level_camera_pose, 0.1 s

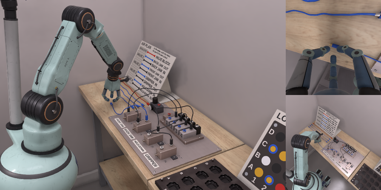R -191 716 1430, -15 95 28, -3 28 -96, 22, tips 0 -19 147, 16 10 147, -17 10 146. Camera 755, -1 44 90, 100 2 0
R452679607485595528497528404022t500500500i500500500m500500500

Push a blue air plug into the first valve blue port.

R452681608484596525504526403022m501500501
